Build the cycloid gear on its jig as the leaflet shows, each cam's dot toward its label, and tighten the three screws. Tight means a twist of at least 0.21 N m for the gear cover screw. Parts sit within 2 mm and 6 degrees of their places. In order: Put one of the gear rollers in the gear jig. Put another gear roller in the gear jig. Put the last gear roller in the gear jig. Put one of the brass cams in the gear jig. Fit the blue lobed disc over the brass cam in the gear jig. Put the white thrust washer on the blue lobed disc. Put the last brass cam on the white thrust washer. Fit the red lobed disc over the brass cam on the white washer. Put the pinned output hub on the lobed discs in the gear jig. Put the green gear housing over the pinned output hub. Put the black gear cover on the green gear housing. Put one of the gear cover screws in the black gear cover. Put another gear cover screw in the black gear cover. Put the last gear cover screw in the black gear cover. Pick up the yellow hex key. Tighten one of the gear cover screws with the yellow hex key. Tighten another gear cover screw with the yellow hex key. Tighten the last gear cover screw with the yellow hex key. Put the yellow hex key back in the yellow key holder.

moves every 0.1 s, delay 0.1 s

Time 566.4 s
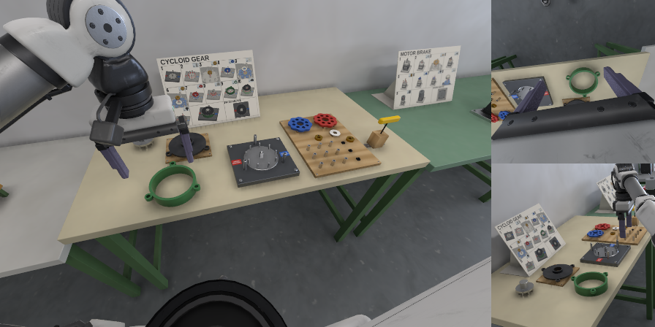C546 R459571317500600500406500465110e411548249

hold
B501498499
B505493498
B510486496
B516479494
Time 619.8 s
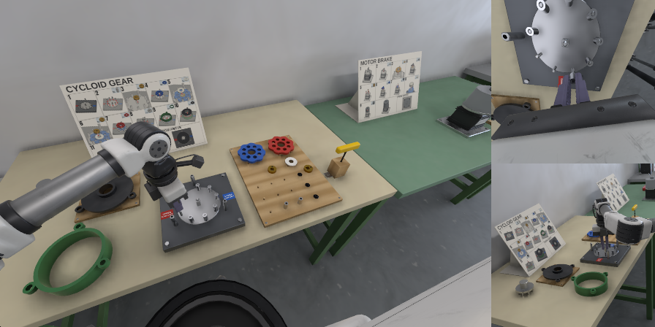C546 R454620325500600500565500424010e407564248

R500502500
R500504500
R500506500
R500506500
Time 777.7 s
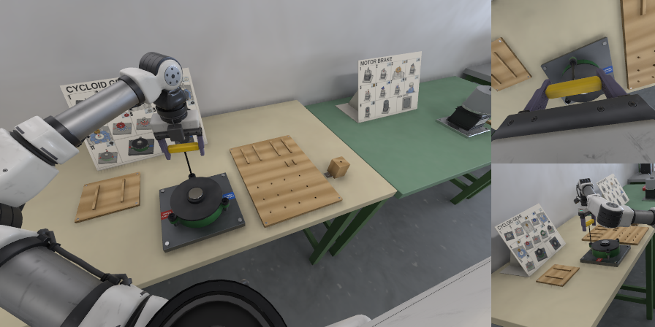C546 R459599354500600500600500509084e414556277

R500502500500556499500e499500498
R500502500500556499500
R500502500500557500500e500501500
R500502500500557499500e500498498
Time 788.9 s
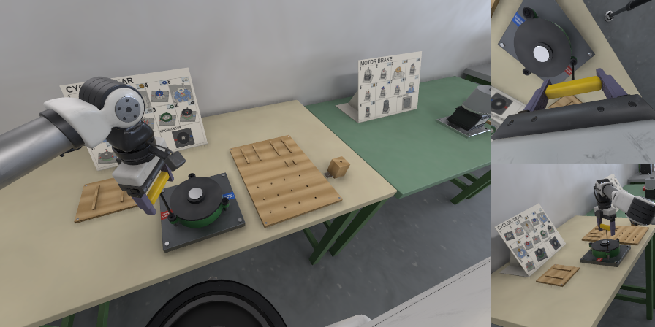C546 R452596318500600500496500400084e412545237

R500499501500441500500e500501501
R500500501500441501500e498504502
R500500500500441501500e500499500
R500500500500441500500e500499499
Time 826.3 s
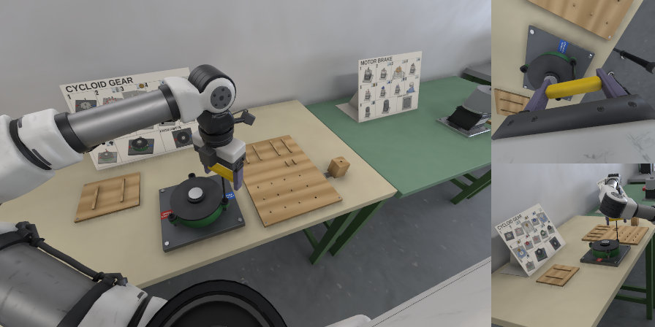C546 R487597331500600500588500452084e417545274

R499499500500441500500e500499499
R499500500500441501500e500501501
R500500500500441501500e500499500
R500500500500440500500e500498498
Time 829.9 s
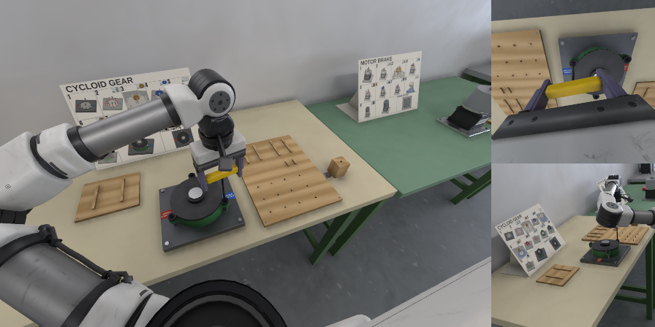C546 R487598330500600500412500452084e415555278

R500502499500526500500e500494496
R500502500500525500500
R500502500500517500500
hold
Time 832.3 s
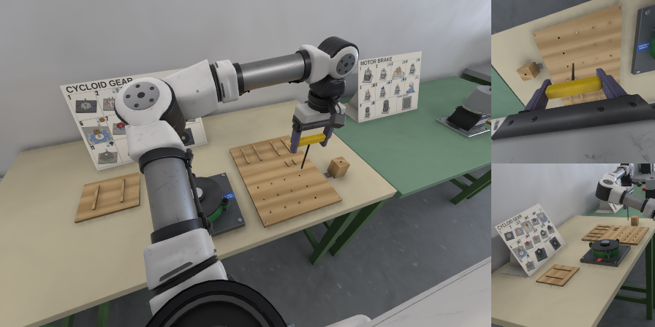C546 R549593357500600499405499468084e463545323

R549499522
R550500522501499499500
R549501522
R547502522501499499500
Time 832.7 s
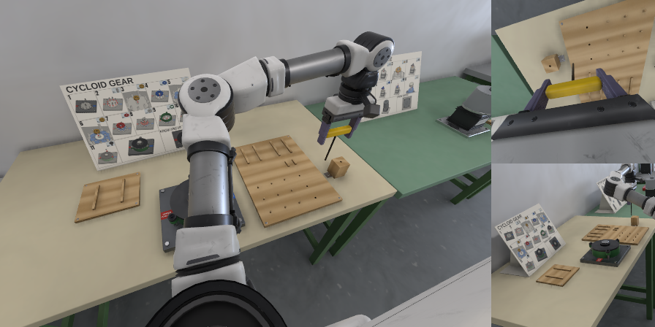C546 R570593366500600500406500467084e485546330

R543505520501499500500
R528512513
R512518506
R501513502
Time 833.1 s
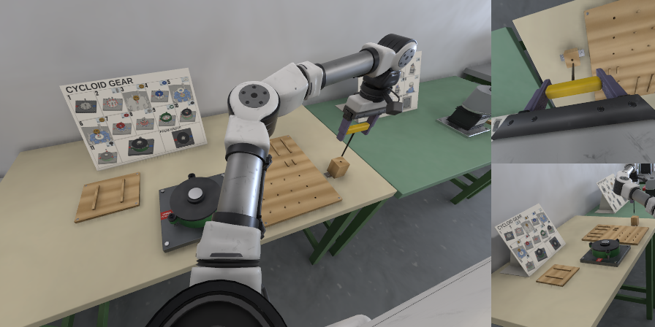C546 R585596373499600500406499466084e505550331

hold
hold
R500500501
R500501500
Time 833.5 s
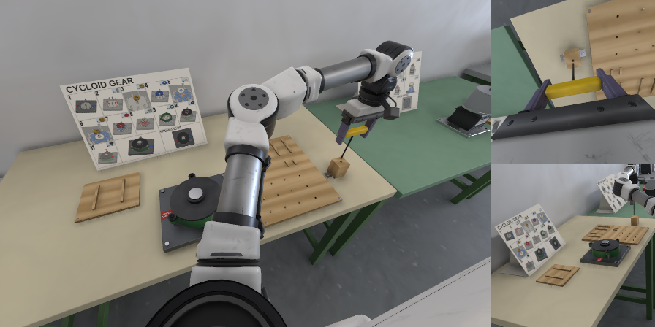C546 R585599373500600500406500466084e505552332

R500503498499500499500
R501505496498500499500
R500506497
R500506498499500500500
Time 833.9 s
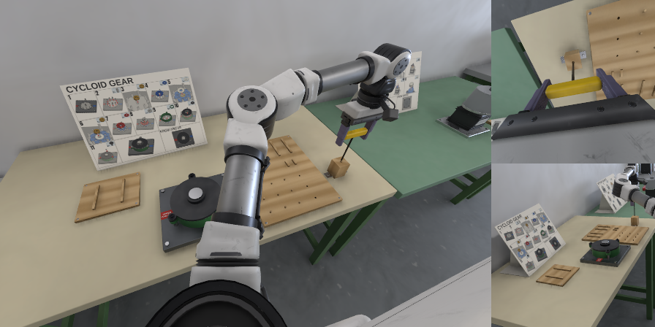C546 R586600372501600499406500466084e505552332

R500504500
R500502500
hold
hold
R500506500
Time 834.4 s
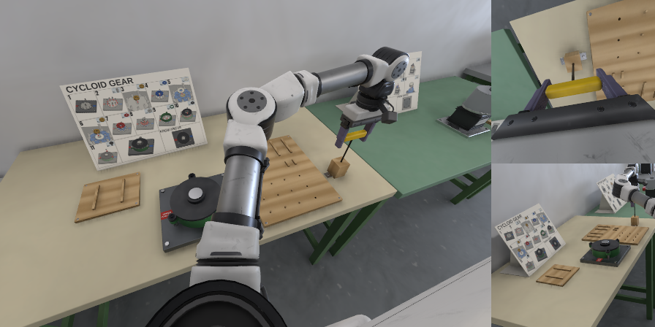C546 R585602372501600498406500466084e504553333

R500512500
R500515500
R500514500
R500514500
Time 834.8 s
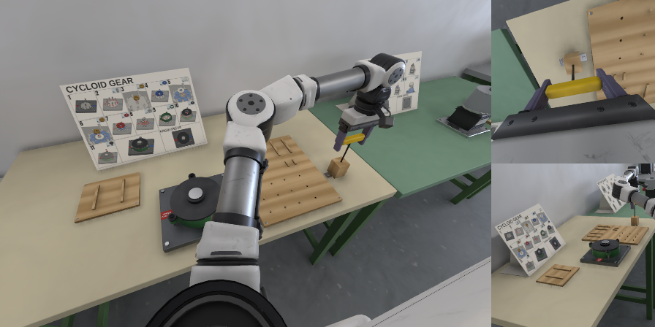C546 R585606372501600498406500466084e504555333

R500514500
R500514500
R500512500500500500516
R500507500
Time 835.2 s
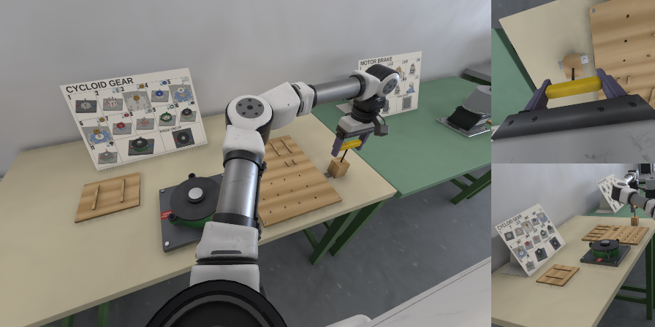C546 R585612372501600498406500466084e503558334

hold
hold
hold
hold
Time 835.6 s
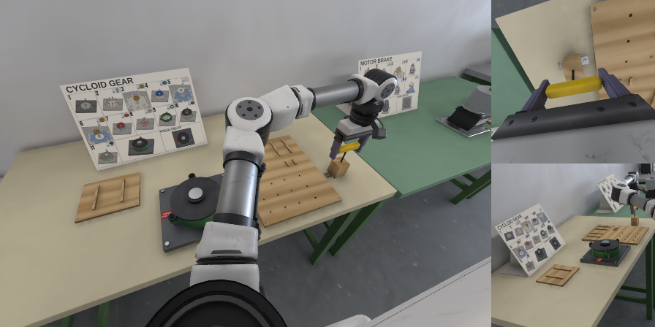C546 R585614372501600498406500466098e503559334

hold
hold
R500492500
R500483500
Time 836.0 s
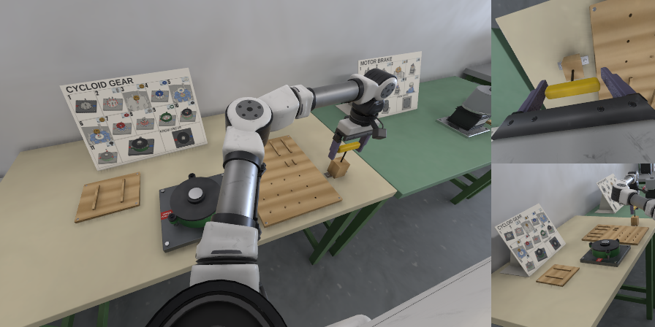C546 R585614372501600498406500466100e503559334

R500474500
R500469500
R500465499
R501463500
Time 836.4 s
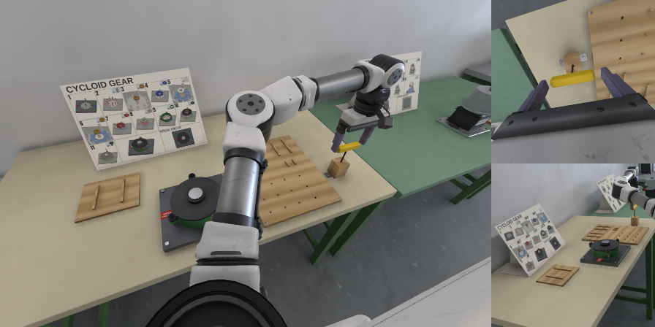C546 R585604372501600498406500466100e504555333

R501464500
R500467500
R500475500
R500482500
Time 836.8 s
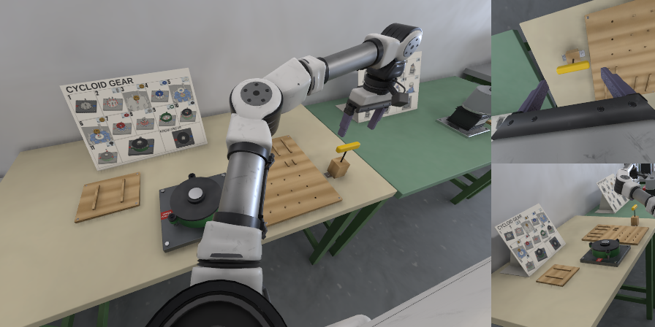C546 R585589372501600498406500466100e507548330

R500490500
hold
hold
hold
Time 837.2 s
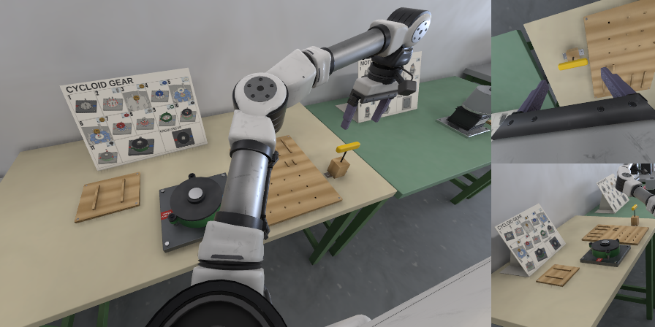C546 R586584372501600498406500466100e508546329

hold
hold
hold
hold
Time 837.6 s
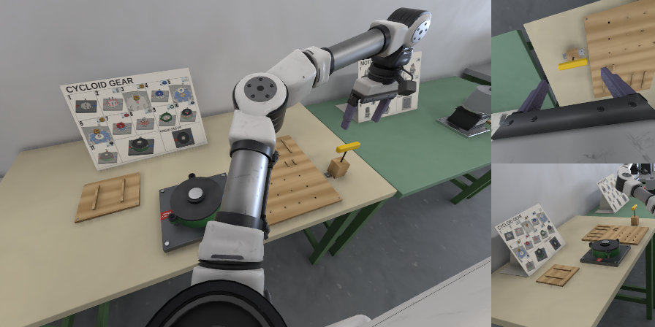C546 R586584372501600498406500466100e508546329

hold
hold
hold
hold
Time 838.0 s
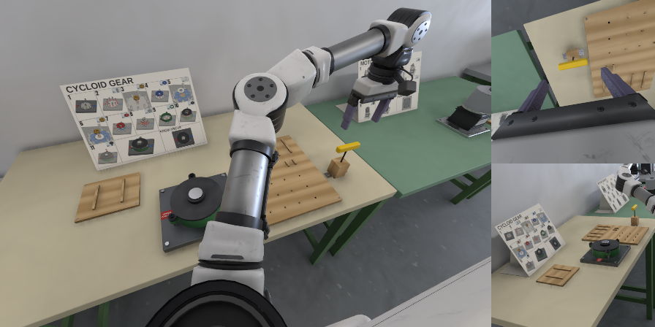C546 R586584372501600498406500466100e508546329

done
